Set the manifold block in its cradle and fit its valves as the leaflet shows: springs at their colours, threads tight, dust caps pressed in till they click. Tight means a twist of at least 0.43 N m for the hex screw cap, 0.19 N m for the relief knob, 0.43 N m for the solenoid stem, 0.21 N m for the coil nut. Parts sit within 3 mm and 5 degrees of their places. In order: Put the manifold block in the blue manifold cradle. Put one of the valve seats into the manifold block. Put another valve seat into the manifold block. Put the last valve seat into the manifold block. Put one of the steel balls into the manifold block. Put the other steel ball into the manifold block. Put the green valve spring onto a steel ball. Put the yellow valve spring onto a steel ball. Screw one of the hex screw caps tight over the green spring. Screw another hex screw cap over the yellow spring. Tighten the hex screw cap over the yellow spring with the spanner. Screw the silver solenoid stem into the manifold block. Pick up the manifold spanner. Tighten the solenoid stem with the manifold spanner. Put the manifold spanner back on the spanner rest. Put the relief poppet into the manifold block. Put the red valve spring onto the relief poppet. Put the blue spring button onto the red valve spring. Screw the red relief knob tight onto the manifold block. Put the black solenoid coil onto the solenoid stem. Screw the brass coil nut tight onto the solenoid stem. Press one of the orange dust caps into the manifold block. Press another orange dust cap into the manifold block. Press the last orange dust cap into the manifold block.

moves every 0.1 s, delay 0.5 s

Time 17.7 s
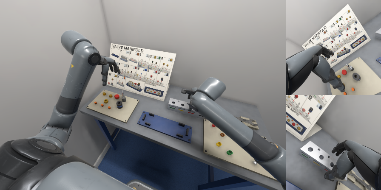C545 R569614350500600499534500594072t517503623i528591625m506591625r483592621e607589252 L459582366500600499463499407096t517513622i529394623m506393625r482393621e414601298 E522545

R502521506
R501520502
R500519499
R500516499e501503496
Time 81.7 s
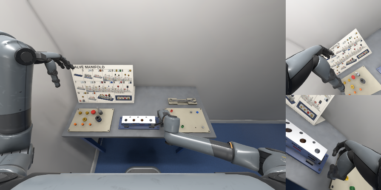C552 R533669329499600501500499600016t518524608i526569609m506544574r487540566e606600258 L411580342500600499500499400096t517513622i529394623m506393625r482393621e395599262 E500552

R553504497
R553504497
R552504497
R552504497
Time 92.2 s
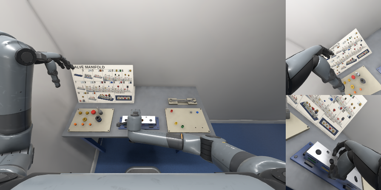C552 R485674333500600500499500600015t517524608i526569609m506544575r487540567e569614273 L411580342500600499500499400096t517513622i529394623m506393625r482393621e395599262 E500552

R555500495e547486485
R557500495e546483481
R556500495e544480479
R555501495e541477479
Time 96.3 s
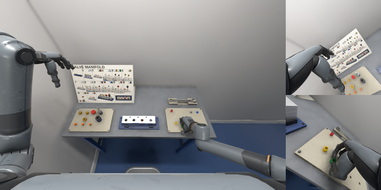C552 R572685326500600500499500600004t517531607i525559608m506544573r487540564e619586244 L411580342500600499500499400096t517513622i529394623m506393625r482393621e395599262 E500552

R465483503i499493496m500500497r500501498e496505513
R454485503
R449487504
R448488504m500501498r500501499
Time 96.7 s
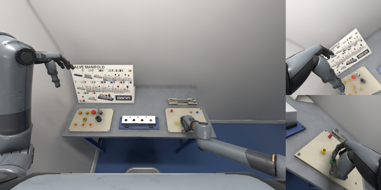C552 R572681326500600500500500600003t516531607i525558609m506544569r487540561e621583244 L411580342500600499500499400096t517513622i529394623m506393625r482393621e395599262 E500552

R448488504e479525520
R448490503e476525522
R448491504e471526521
R448494504e467525521
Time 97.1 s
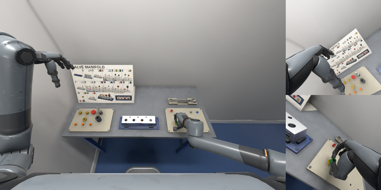C552 R556673327500600500500500600003t517531607i525558609m506544565r487541558e620585248 L411580342500600499500499400096t517513622i529394623m506393625r482393621e395599262 E500552

R447497504e464524521
R447499504e461522521
R447499503e459520520
R447499504e457516518
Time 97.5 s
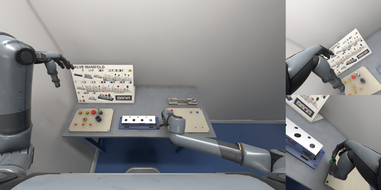C552 R534668329500600500500500600004t517531607i525558609m506545564r487542557e610596256 L411580342500600499500499400096t517513622i529394623m506393625r482393621e395599263 E500552

R447500504e455513517
R447499504e454509516
R448500503e454507515
R451500503e455503513
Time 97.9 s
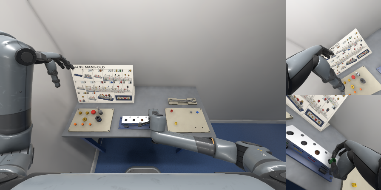C552 R514667330500600500500500600004t517531607i525558609m506545564r487542557e595607265 L411580342500600499500499400096t517513622i529394623m506393625r482393621e395599262 E500552

R456501503e459501510
R469504502e470499505
R483508501e483500502
R493508500
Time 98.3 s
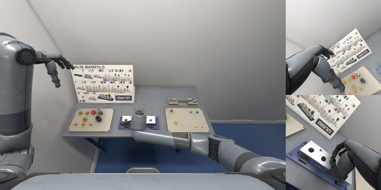C552 R488667332500600500500500600004t517531607i525558609m506545564r487542557e575612273 L411580342500600499500499400096t517513622i529394623m506393625r482393621e395599262 E500552

R499505500
R501502500
R501502500
hold
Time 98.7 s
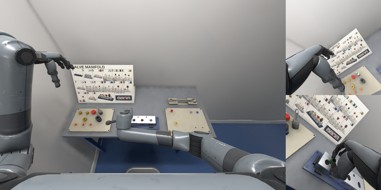C552 R472668333501600500500500600004t517531607i525558609m506545564r487542557e559613277 L411580342500600499500499400096t517513622i529394623m506393625r482393621e396599262 E500552

hold
hold
hold
hold
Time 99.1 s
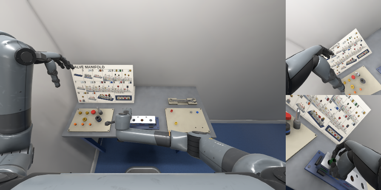C552 R470670333500600500500500600004t517531607i525558609m506545564r487542557e556613277 L411580342500600499500499400096t517513622i529394623m506393625r482393621e395599263 E500552

R500502500
R500503500
R499503500
R500503500
R500503500
R501504500
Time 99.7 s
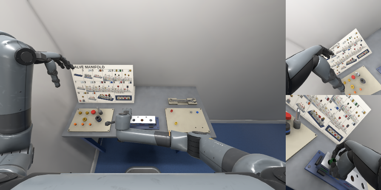C552 R470670333500600500499500600004t517531607i525558609m506545564r487542557e556613277 L411580342500600499500499400096t517513622i529394623m506393625r482393621e395599263 E500552

R500503499
R500503499
R500502500
hold
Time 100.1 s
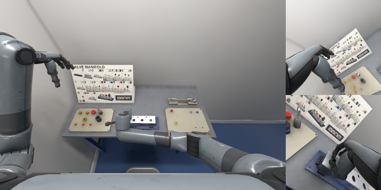C552 R470672333500600500499500600004t517531607i525558609m506545564r487542557e556613277 L411580342500600499500499400096t517513622i529394623m506393625r482393621e395599263 E500552

Rt503507498i500492495r500501499
hold
Rt502505499i500494497
Rt500502499i500498499r500499501
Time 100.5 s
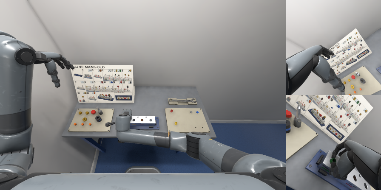C552 R470673333500600500500500600004t517531607i525558609m506545564r487542557e555613276 L411580342500600499500499400096t517513622i529394623m506393625r482393621e395599263 E500552

Rt499500499i500501500
Rt499499500i500502500
Rt500498500i500502500
Rt500497500i500502500
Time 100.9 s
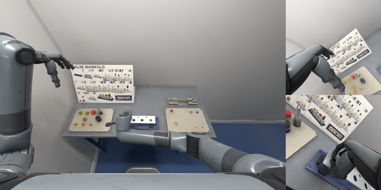C552 R470673333500600500500500600004t517531607i525558609m506545564r486543556e555613276 L411580342500600499500499400096t517513622i529394623m506393625r482393621e395599263 E500552

Rt501494500i501507500m500500502r500500501
Ri501508500m500499506r500499505
Rm500500506r500499505
Rm500500506r500499506
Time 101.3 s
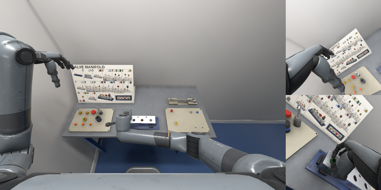C552 R470673333500600500499500600006t516530607i525560609m506545564r487542557e555613276 L411580342500600499500499400096t517513622i529394623m506393625r482393621e395599263 E500552

Rm500500505r500499505
Rm500500504
Rr500500502
hold
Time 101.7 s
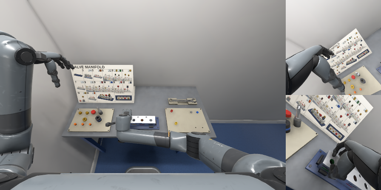C552 R470673333500600500500500600015t517524607i526567609m506544568r487541560e555613276 L411580342500600499500499400096t517513622i529394623m506393625r482393621e395599263 E500552

Rm500500501
R500497500
R501494500
R506490500
R513488500
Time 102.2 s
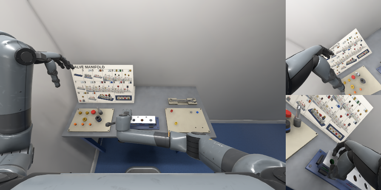C552 R470673333500600500500500600016t517524607i526569609m506544574r487540566e555613276 L411580342500600499500499400096t517513622i529394623m506393625r482393621e395599263 E500552

R526491499
R540496499e537498495
R549499499e544496492
R552500500e545494489
R552500500e545492486
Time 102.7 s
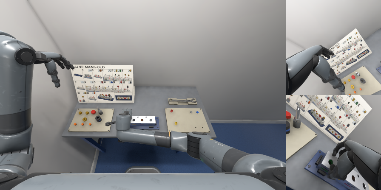C552 R471671333500600500499500600016t517524607i526569609m506544575r487540567e557613276 L411580342500600499500499400096t517513622i529394623m506393625r482393621e395599263 E500552

R552500499e544489485
R552500499e542486484
R552500500e540483483
R552501499e538480483
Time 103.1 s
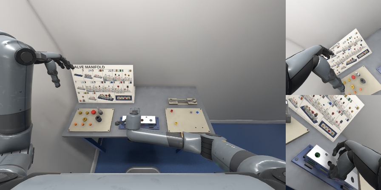C552 R487669333500600500500500600016t517524607i526569609m506544575r487540567e572613274 L411580342500600499500499400096t517513622i529394623m506393625r482393621e395599262 E500552

R553502499e536478482
R552504499e533477482
R552506500e530476482
R551508499e526476483
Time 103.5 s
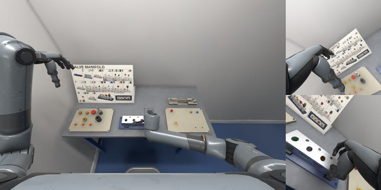C552 R506668333500600501499499600016t517524607i526569609m506544575r487540567e591608267 L411580342500600499500499400096t517513622i529394623m506393625r482393621e395599262 E500552

R551509499
R549509499
R544510500
R530514500
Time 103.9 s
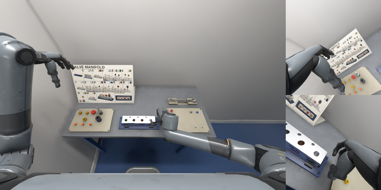C552 R532669333500600500499500600016t517524607i526569609m506544575r487540567e606599260 L411580342500600499500499400096t517513622i529394623m506393625r482393621e395599262 E500552

R515516500
R505511500
hold
hold
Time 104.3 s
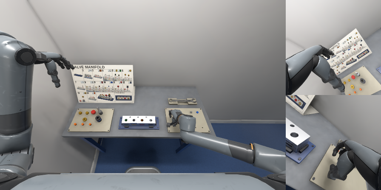C552 R551673332500600500499500600016t517524607i526569609m506544575r487540567e617589252 L411580342500600499500499400096t517513622i529394623m506393625r482393621e395599262 E500552

hold
hold
R499507499i500499499
R498514498t500503500i500497499m500500499r500500499
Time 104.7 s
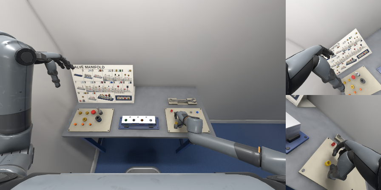C552 R562679332500600500499500600016t517524607i526569609m506544575r487540567e617588250 L411580342500600499500499400096t517513622i529394623m506393625r482393621e395599262 E500552

R498516498t500502500i500498500m500499500r500500501
R499513499i500499500r500499500e496506502
R500508500t501504499i500496499m500500498r500500498
Rt500499500i500499500m500501500r500500499
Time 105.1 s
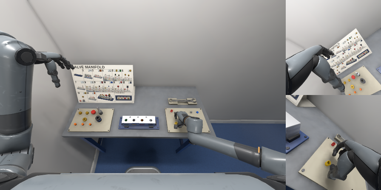C552 R562679333500600500499500600016t517524607i526569609m506544575r487540567e617588250 L411580342500600499500499400096t517513622i529394623m506393625r482393621e395599262 E500552

Rt500502499i500497499m500500499
Rt499500501i500501501m500500501r500500502
Rt500501501i500498501m500500501r500500501
Rt500504501i500496501
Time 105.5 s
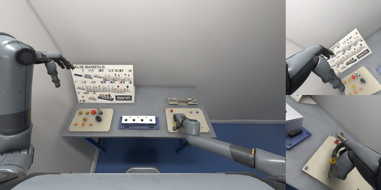C552 R562685332500600500499500600013t517526607i526567609m506543575r487540567e615592249 L411580342500600499500499400096t517513622i529394623m506393625r482393621e395599262 E500552

hold
Rt500504500i500495500
Rt500498500i500497500
Rt500500498i500498498
Rt501504497i500496497m500500497r500500497
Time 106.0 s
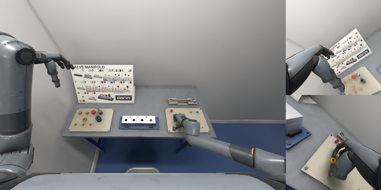C552 R562685332500600500499500600010t517528608i525564609m506544574r487540567e615592250 L411580342500600499500499400096t517513622i529394623m506393625r482393621e395599263 E500552

Rt501508497i500495497
R500499500m500500497r500500497
R500494500t501507498i500493497m500500497r500500497
R500489500m500500497r500500497
R499483500m500500497r500500497
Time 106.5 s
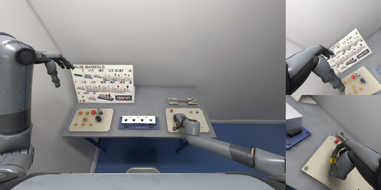C552 R562685332500600500499500600006t517529608i525559609m506544575r487540567e615592250 L411580342500600499500499400096t517513622i529394623m506393625r482393621e395599263 E500552

R495480500m500500497r500500497
R482479501
R467480501m500500497r500501498
R456482501e488513515
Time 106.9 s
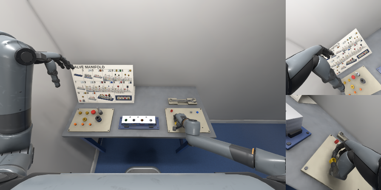C552 R562684332500600500499500600004t517531607i525559608m506544571r487540563e616591250 L411580342500600499500499400096t517513622i529394623m506393625r482393621e395599262 E500552

R450484501e483517518
R449486501i499492496m500501498r500501499e479520519
R449488501
R449491500
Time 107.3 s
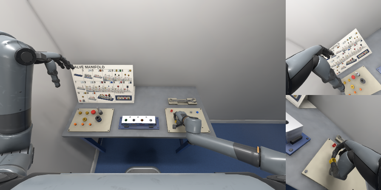C552 R558676332500600501500499600004t517531607i525559609m506544567r487540559e617588250 L411580342500600499500499400096t517513622i529394623m506393625r482393621e395599263 E500552

R448494500
R448498501e464520520
R447499501e462518521
R447500501e459516519
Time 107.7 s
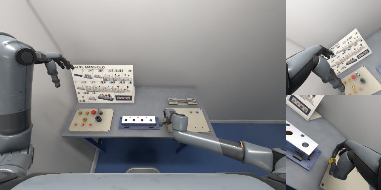C552 R538669332500600500500500600004t517531607i525559609m506545564r487541558e610596257 L411580342500600499500499400096t517513622i529394623m506393625r482393621e395599262 E500552

R448500500e458514516
R451500500e459510514
R456500500
R469505500
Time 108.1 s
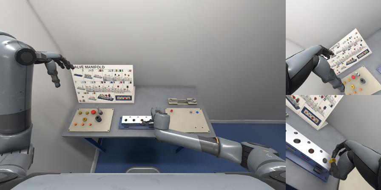C552 R516667333500600500500500600004t517531607i525559609m506545563r487542557e596606265 L411580342500600499500499400096t517513622i529394623m506393625r482393621e395599263 E500552

R483509500
R494508500
R499504500
R501502500
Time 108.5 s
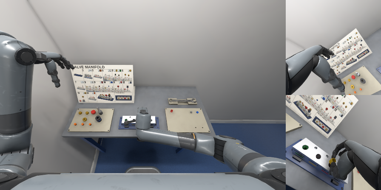C552 R494667333500600500500500600004t517531607i525559609m506545563r487542557e578612273 L411580342500600499500499400096t517513622i529394623m506393625r482393621e395599262 E500552

R500502500
R500501500
hold
hold
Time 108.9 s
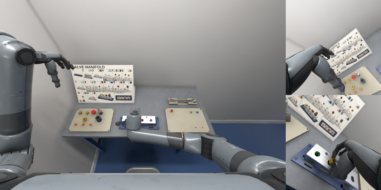C552 R484670333500600500500500600004t517531607i525559609m506545563r487542557e569613274 L411580342500600499500499400096t517513622i529394623m506393625r482393621e396599262 E500552

hold
hold
R501502500
R501503501
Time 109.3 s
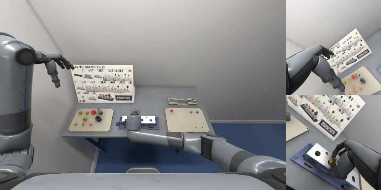C552 R484670333500600500500500600004t517531607i525559609m506545563r487542557e569613274 L411580342500600499500499400096t517513622i529394623m506393625r482393621e395599262 E500552

R501504501
R501503500
R500503499
R500503500
R500503500
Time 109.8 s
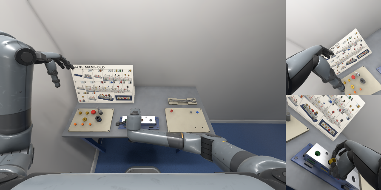C552 R484670333500600500499500600004t517531607i525559609m506545563r487542557e569613274 L411580342500600499500499400096t517513622i529394623m506393625r482393621e395599262 E500552

R500503500
hold
hold
hold
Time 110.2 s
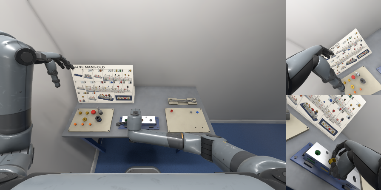C552 R485672333500600500500500600004t517531607i525559609m506545563r487542557e569613274 L411580342500600499500499400096t517513622i529394623m506393625r482393621e395599262 E500552

hold
Lr501508501
Lr503537497
Lr505562472
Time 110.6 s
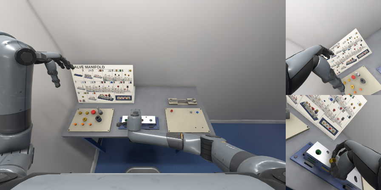C552 R485673333500600500500500600004t517531607i525559609m506545563r487542557e569614274 L411580342500600499500499400096t517513622i529394623m506393625r482393621e395599262 E500552

Lr504553453
Lr501525453
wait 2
Lr500500497
Rt501503499i500496498 Lt500495502i499505501m500506500
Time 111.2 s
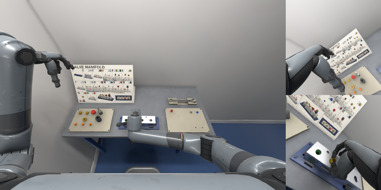C552 R485673333500600500500500600004t517531607i525559609m506545563r487542557e569614274 L411580342500600499500499400096t517513622i529394623m506393625r487448605e395599262 E500552

Rt500499500i500499500 Lt500489502i499511501m500511500
Ri500501500 Lt500489502i499512501m500512500
Rt500499500i500502500 Lt500489500i499512500m500512500
Rt500498500i500503500 Lt500490500i499511500m500512500
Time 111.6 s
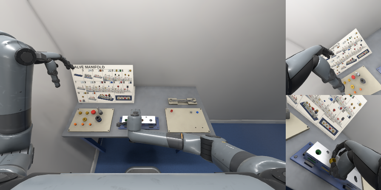C552 R485673333500600500500500600004t517531607i525559609m506545563r487542557e569614274 L411580342500600499500499400096t517513622i529394623m506393625r487460568e395599262 E500552

Rt500497500i500503500 Lt500491500i499511500m500512500
Rt500493501i501508500m500499504r500499504 Lt500489500i499511500m500512500
Rt501496500m500498507r500499505 Lt500490500i499511500m500512500
Rm500498507r500499505 Lt500491500i499507500m500511500
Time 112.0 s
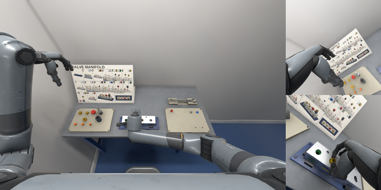C552 R485673333500600500500500600006t517530607i525560609m506545563r487542557e569614274 L411580342500600499500499400079t517502624i528407625m506405625r487460567e395599262 E500552

Rm500500506r500499505 Lt500491500i499506500m500505500
Rm500501504r500499504 Lt500497499i500504499m500502499
Rm500501503r500500503 Lt501481496i499513498m500510497r500499498
Lt500497500i500501500m500501500r500499500
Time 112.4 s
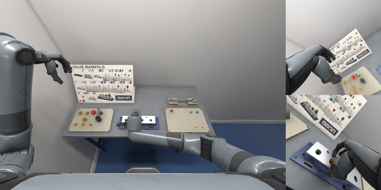C552 R485673333500600500500500600014t517524608i526566609m506544566r487541559e569614274 L411580342500600499500499400051t517489624i526421625m506421625r487460567e395599262 E500552

Rm500500501 Lt500489498i500504499m500505499r500500499
L499505501500499500500t499506502i500495501m500496502r500500501e497499494
L496514502500497500500t500505501m500497501e492498484
L492526504500495500500t500506501r500500501e492502477
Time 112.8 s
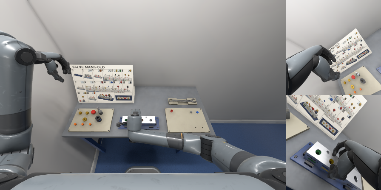C552 R485673333500600500500500600016t518524607i526569609m506544573r487540565e569614274 L411580342500600499500499400035t517481624i526428625m506428624r487460567e395599262 E500552

L488537505500493500500
R500499500 L485544507500491500500i500499500
R500497500 L484549508501490500500
R502491500 L485551509501490500500
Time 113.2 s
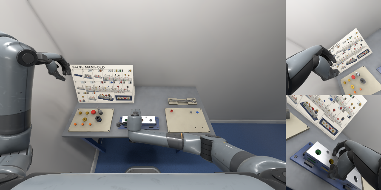C552 R485673333500600500500500600016t518524607i526569609m506544575r487540566e569614274 L411582342500600499501499400025t517473623i525432624m506432624r487459566e395599261 E500552

R504482501 L485551508501490500500
R515482504e516494503 L484551508501490500500
R532488508e529491501 L483551508500490501500
R546494512e538489495 L484551509500490501500
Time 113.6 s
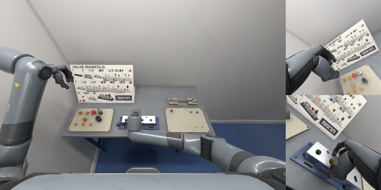C552 R485673333500600500500500600016t518524607i526569609m506544575r487540566e569614274 L406598345500600499513499401031t517477624i526429625m506430625r487460567e394602252 E500552

R553498514e540488491 L485551509501489500500
R555500514e540485490 L485551508501489500500
R555500514e538483490 L485551508501490500500
R554500514e536481489 L486550508501491500500
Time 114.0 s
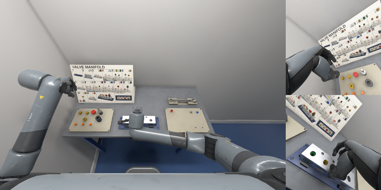C552 R488667334500600500500500600016t518524607i526569609m506544575r487540566e572613274 L399617348501600500525499403031t517477624i526429625m506430625r487460567e398607244 E500552

R554500514e533480489 L488549507500492501500
R554501515e530479489 L492542504500495501500
R554501518e526479491 L497532502
R553502522e520480495 L500520501
